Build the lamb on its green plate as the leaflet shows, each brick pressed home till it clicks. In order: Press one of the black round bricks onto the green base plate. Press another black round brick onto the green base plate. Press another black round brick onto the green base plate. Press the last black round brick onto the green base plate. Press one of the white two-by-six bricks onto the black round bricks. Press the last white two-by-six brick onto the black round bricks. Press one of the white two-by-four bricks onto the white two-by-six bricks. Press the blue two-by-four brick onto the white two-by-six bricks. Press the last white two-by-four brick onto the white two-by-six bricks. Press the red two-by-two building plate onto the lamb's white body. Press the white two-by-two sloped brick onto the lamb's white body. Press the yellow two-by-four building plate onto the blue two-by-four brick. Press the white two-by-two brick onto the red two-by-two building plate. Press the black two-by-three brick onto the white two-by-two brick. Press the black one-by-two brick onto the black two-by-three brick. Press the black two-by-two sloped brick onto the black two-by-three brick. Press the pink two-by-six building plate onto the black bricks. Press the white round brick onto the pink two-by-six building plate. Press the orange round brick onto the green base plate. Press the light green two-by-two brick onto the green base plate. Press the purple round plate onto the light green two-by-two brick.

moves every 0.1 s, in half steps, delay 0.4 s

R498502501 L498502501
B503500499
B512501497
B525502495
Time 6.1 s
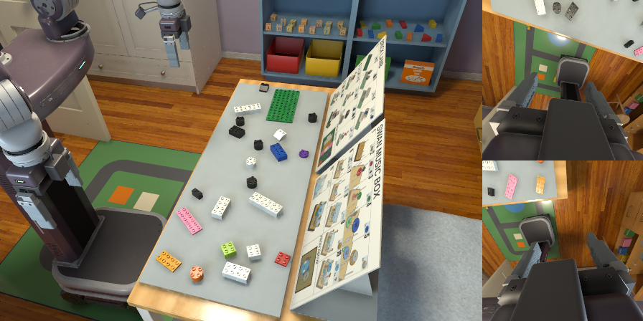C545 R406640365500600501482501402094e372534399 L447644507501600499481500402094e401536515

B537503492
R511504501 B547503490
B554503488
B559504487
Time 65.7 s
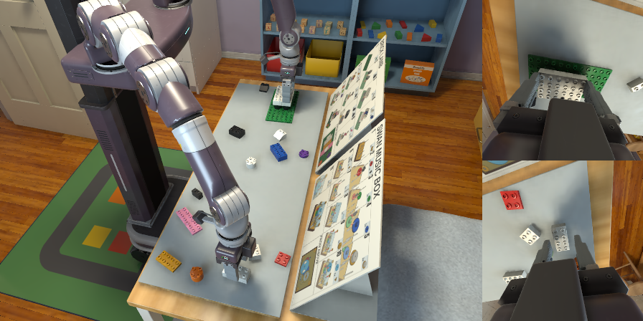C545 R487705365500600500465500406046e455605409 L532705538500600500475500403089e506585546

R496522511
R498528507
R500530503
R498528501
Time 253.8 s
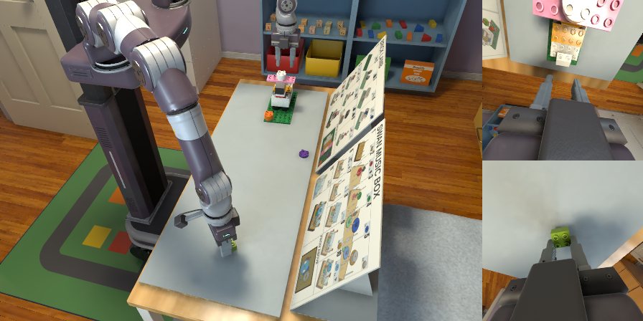C545 R479710387500600500540500409031e457593417 L531686558500600500403500525039e502567561

R546492626503472500500
R548494625502472499500
R547494628502470499500
R546494626502470499500e545484589 Le497496502
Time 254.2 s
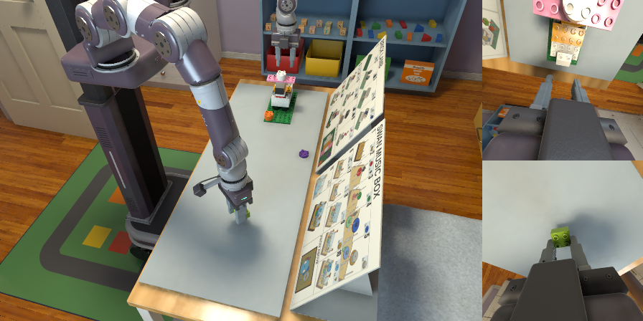C545 R487708409500600499553499415031e466588427 L531686558500600500403500525039e502567561

R546496626503470500500
R548496625503470500500
R549498626502468499500
R548498625502470499500
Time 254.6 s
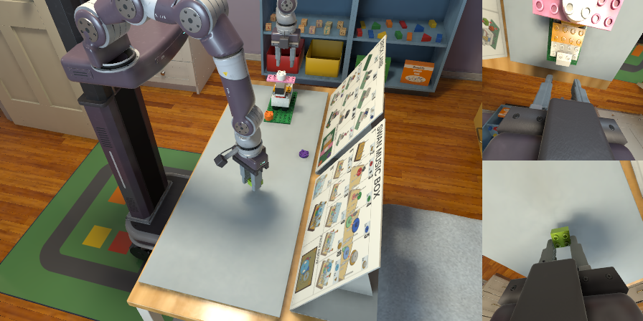C545 R497706435500600499569499428031e476584445 L531686558500600500403500525039e502567561

R548498625502472499500
R548500625502472499500
R548502625502474499500
R546504623503476500500
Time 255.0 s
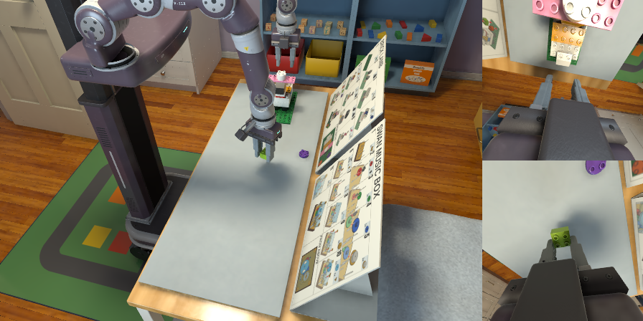C545 R508704464500600499585500447031e484583470 L531686558500600500403500525039e502567561

R542508614503478500500
R537512598502482499500
R529514574502488499500
R517516545502494499500
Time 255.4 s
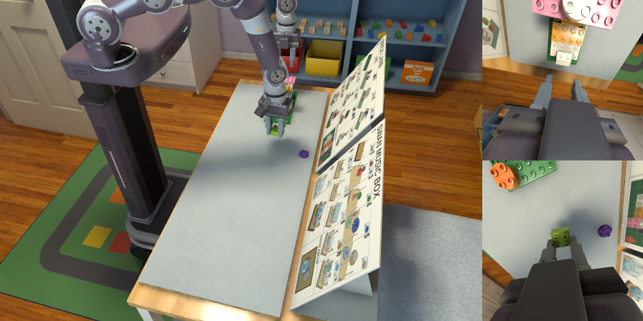C545 R517704487500600499593500462031e485586485 L531686558500600500403500525039e502567561

R507514522
R503508508
hold
hold
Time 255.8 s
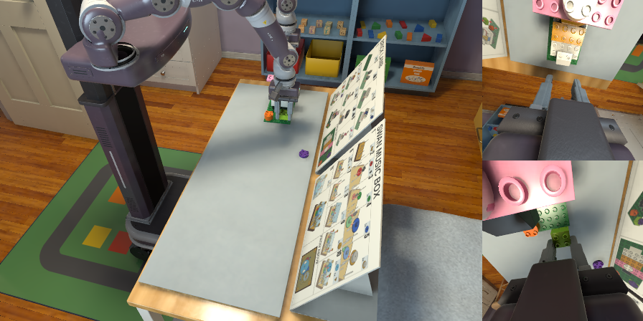C545 R525706508499600499597501475031e484594497 L531686558500600500403500525039e502567561

hold
hold
R499500496
hold
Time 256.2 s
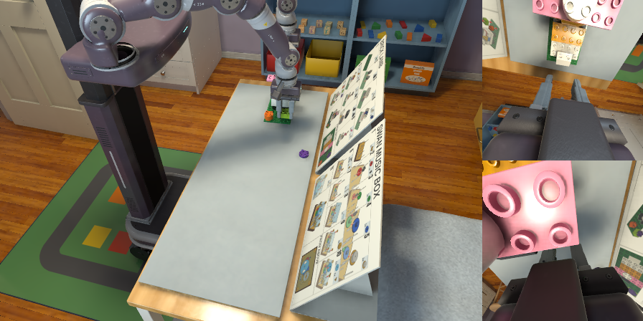C545 R526708511499600500597500476031e484597499 L531686558500600500403500525039e502567561

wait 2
R499510498
R502518499500498500500
R502518499
R499514498
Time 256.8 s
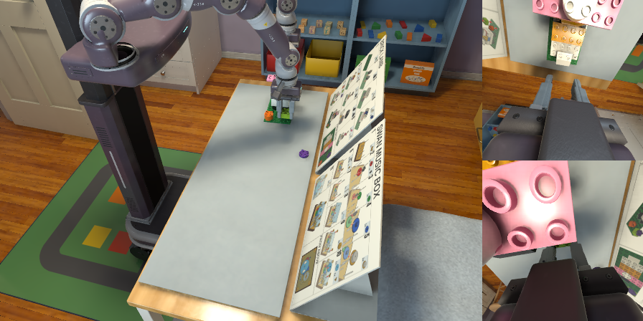C545 R526708511500600500597500476031e484597499 L531686558500600500403500525039e502567561

hold
hold
hold
hold
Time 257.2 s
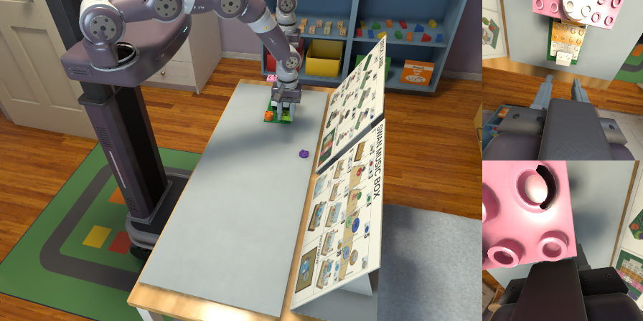C545 R526710511499600499597501477031e485600499 L531686558500600500403500525039e502567561

hold
R497504502
R495508504
hold
R494504499
R496504495
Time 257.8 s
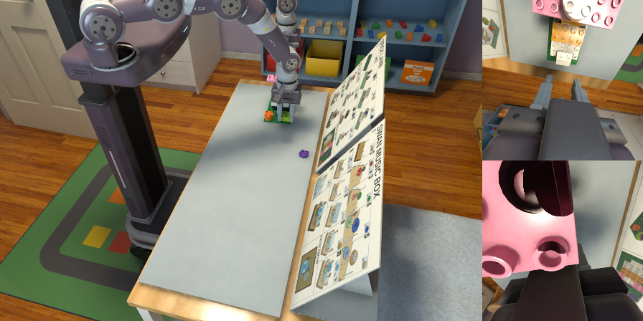C545 R526711511499600500597500477031e485601499 L531686558500600500403500525039e502567561

hold
R500504497
hold
R499506498
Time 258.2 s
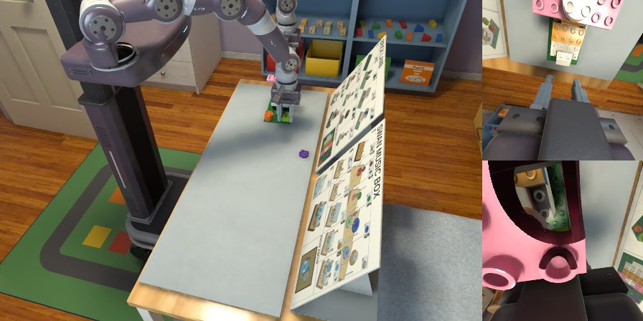C545 R526712511500600500597500477031e484601499 L531686558500600500403500525039e502567561

R497508500
R497516500
R497526500
R496532498
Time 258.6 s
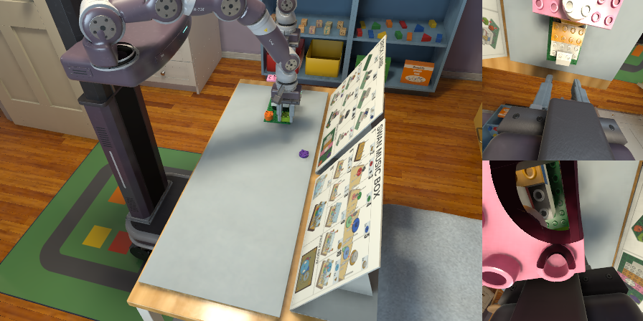C545 R526712511499600500597500477031e485601499 L531686558500600500403500525039e502567561

R496534498
R496526498
R496524498
R495512496
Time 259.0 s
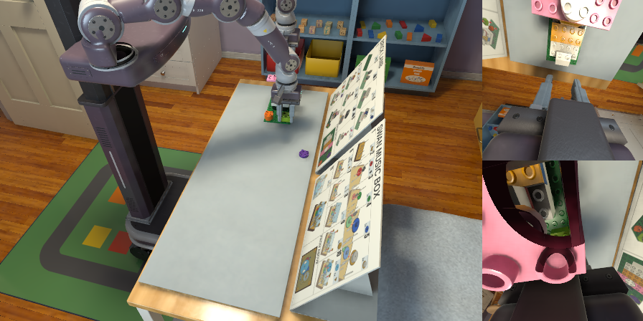C545 R526713511500600500597500476031e484602499 L530686558500600500403500525039e502567561

R495502496
R495500496
hold
R496500498
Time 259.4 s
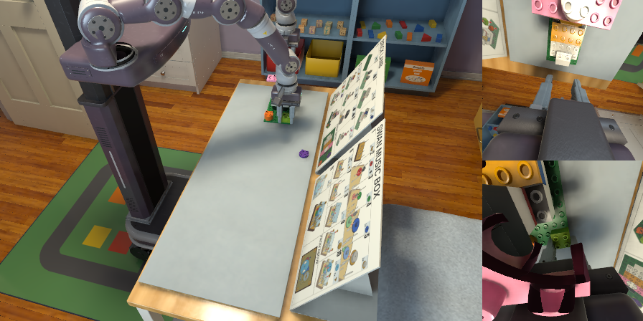C545 R526713511500600500597500477031e484604499 L531686558500600500403500525039e502567561

hold
hold
R499502498500500500510
R499500498500500500509
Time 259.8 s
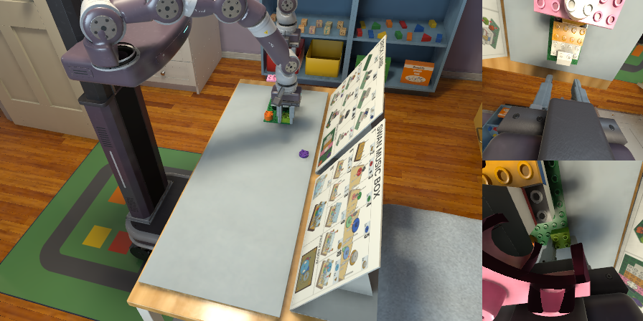C545 R526713511500600500597500476031e484603499 L531686558500600500403500525039e502567561

hold
R497500500
R497500500
R499486498
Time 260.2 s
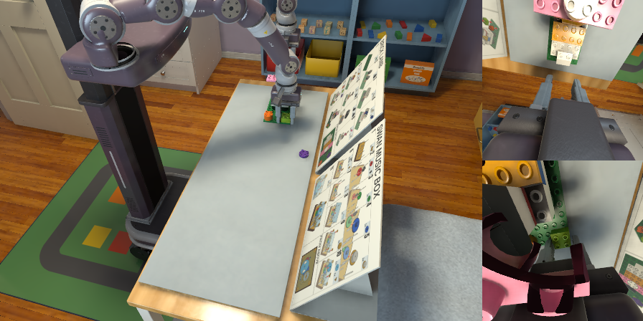C545 R526713511500600500597500476041e484603499 L531686558500600500403500525039e502567561

R501470494500502500500
R508462464500510500500
R515462431500520500500
R521476406500528500500
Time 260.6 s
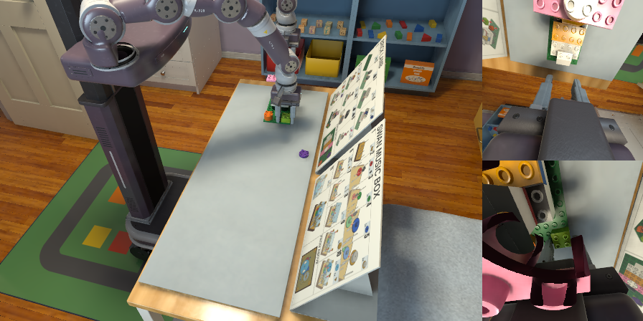C545 R526713511499600500597500476040e484602499 L531686558500600500403500525039e502567561

R525494391500534500500
R527508387500536500500
R526512389499536498500
R521514403497530500500
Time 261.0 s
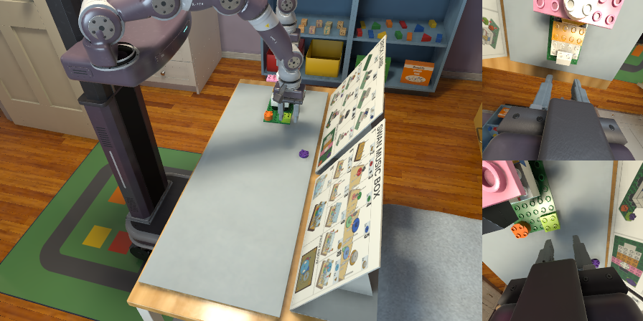C545 R529705502500600500594500467040e485595494 L531686558500600500403500525039e502567561

R518514421497522500500
R511512446499512498500
R507510467
R502506486499502498500
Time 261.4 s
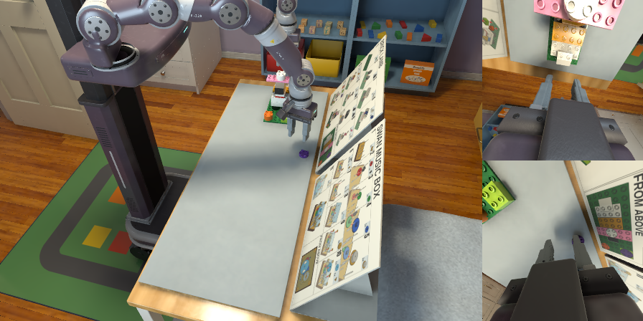C545 R535706478500600500583500444040e487598479 L531686558500600500403500525039e502567561

R499502496
hold
hold
R498512504500498500506
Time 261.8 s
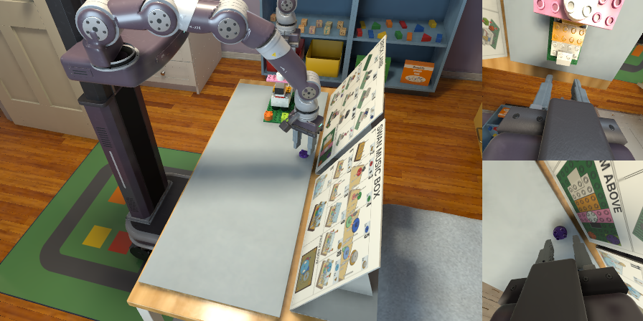C545 R537708468500600500578500438040e487603472 L531686558500600500403500525039e502567561

R498522507
R498530504500498500500
R498530501
R498526501
R498518501
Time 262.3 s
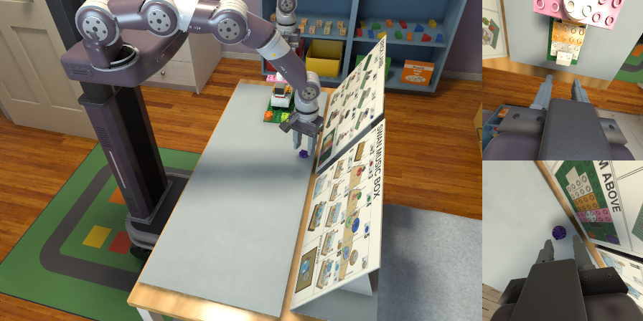C545 R537709468500600500578500438046e487604472 L531686558500600500403500525039e502567561

hold
hold
hold
R496502501
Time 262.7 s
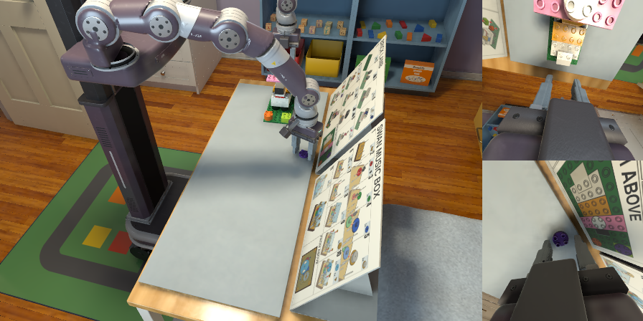C545 R537714469500600500579500438046e487610472 L531686558500600500403500525039e502567561

R494502502
hold
hold
hold
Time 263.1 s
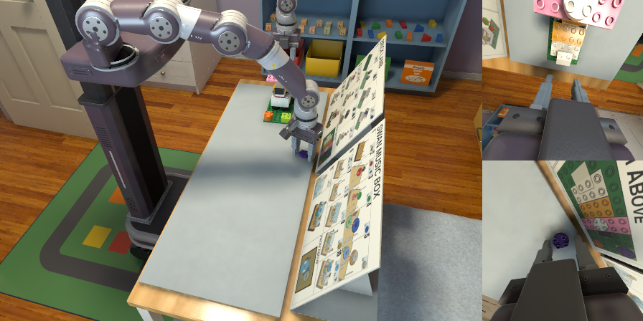C545 R537715469500600500579500438046e487611472 L531686558500600500403500525039e502567561

R497500500500500500460
R497500500500500500460
R498500501500500500460
R498502501500500500490
R499502498502500499490
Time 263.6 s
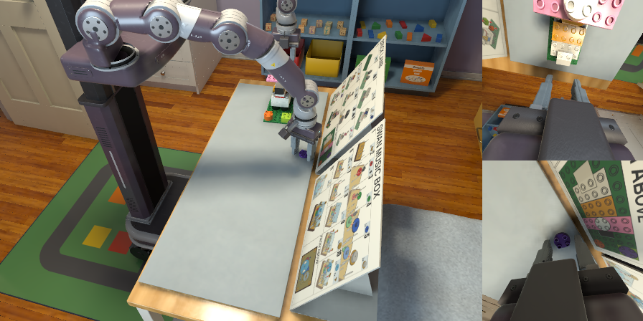C545 R537715469500600499579500438046e487611472 L531686558500600500403500525039e502567561

R499502498502500499490
R498492501500500500500
R496478505
R492466526500496500500
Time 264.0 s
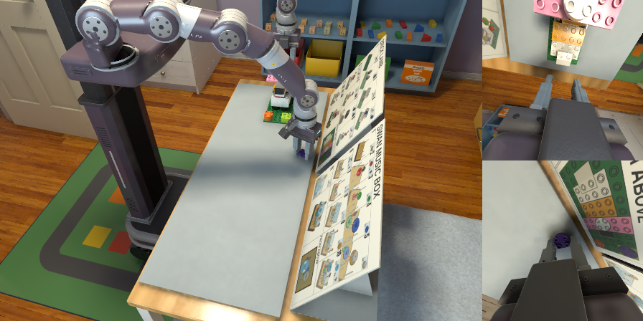C545 R537715470500600500579500438031e487611472 L531686558500600500403500525039e502567561

R485462562500488500500
R476462591501482502500
R473464606501480502500
R474468611501478502500
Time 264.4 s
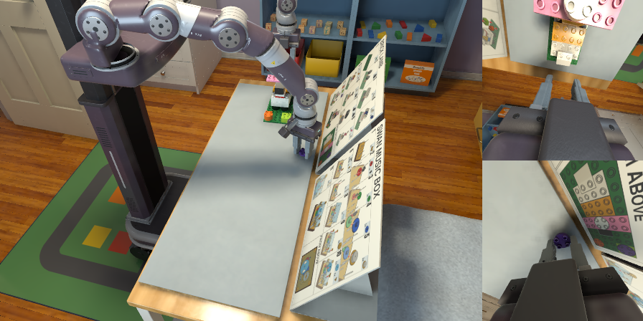C545 R537713470500600500579500438031e487608473 L531686558500600500403500525039e502567561

R472474612501476502500
R475482605501478502500
R478494590503484500500
R483506566503490500500
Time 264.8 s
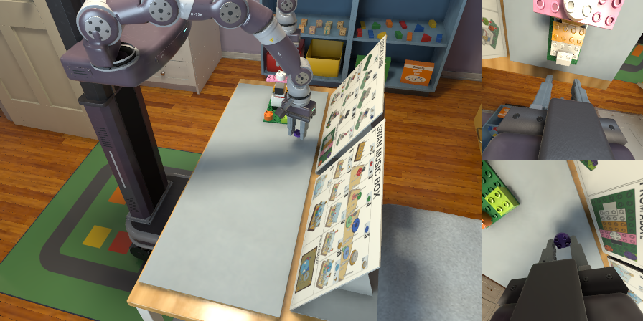C545 R533705487501600500585499447031e487596483 L531686558500600500403500525039e502567561

R489514539503494500500
R495516516
hold
hold
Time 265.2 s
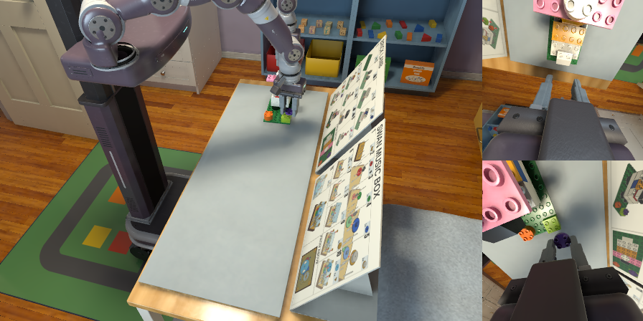C545 R528701508500600500592500461031e484592497 L531686558500600500403500525039e502567561

hold
R495512496
R494524495
R496524495
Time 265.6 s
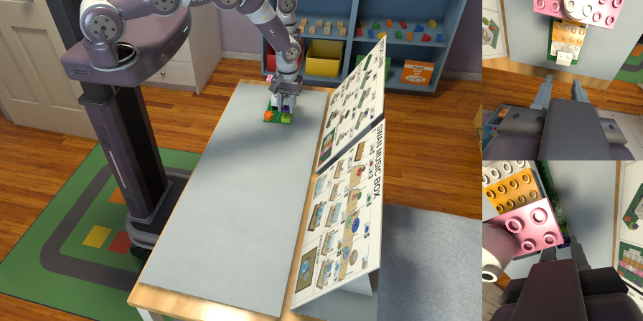C545 R527703514500600501593501463031e484594500 L531686558500600500403500525039e502567561

R498516497
hold
hold
hold
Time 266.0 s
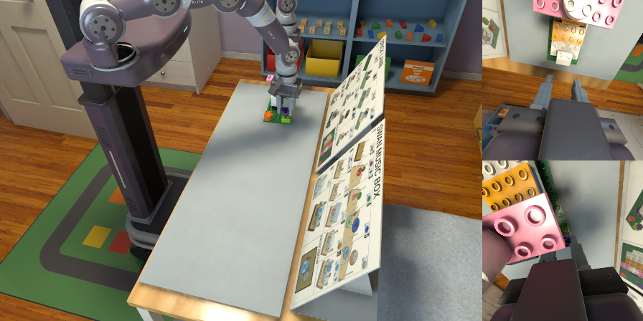C545 R526706513499600501593501463031e484596500 L531686558500600500403500525039e502567561

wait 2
R497506500500504500500
R497510500500508500500
R496508498
R495504496
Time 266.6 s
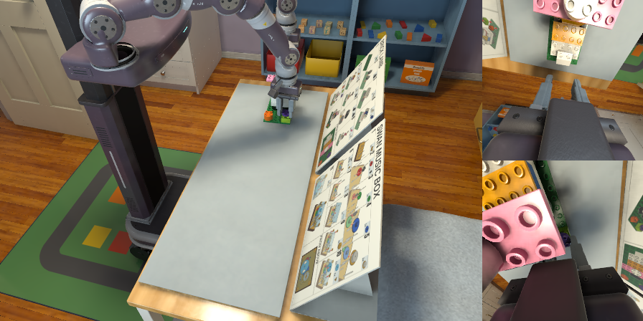C545 R526708513500600501593501463031e484598500 L531686558500600500403500525039e502567561

R494504495
R496506495
R499506496
R500506497
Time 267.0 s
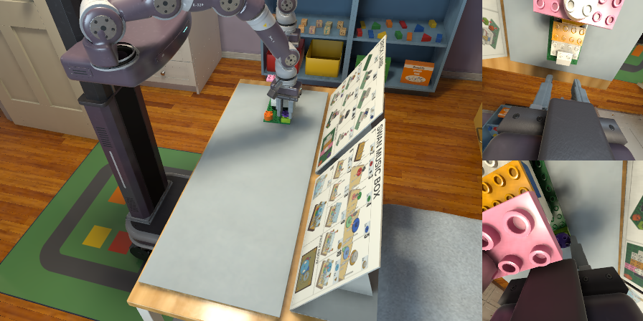C545 R526708513500600501592501460031e484599500 L531686558500600500403500525039e502567561

hold
R499508498499502498500
R499516498
R499524498
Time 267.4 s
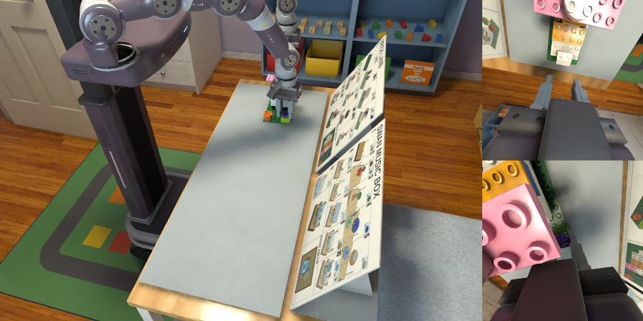C545 R526709513500600501592501460031e484598499 L531686558500600500403500525039e502567561

R498528497
R498526497
R498526497
hold
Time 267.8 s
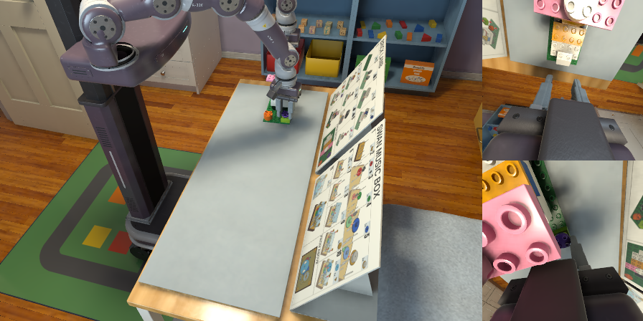C545 R526709513500600501592500460031e484599500 L531686558500600500403500525039e502567561

R498516497
R498506497
R498504497
R496504498498500501500
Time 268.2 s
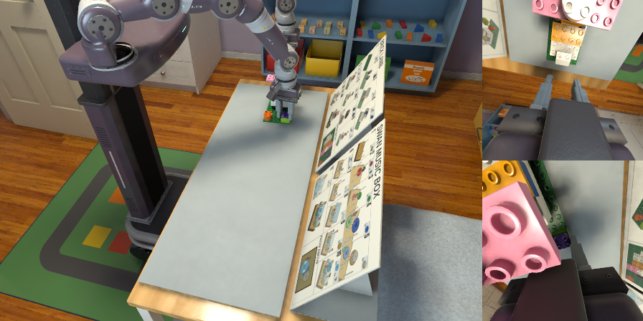C545 R526710513501600501591500459031e484600499 L530686558500600500403500525039e502567561

hold
hold
R497500500500500500500
hold
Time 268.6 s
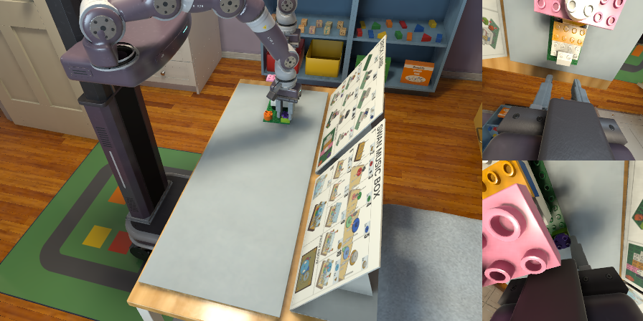C545 R526710513500600501591500459031e484600500 L531687558500600500403500525039e502567561

hold
hold
R499500498500500500510
R499502498500500500508
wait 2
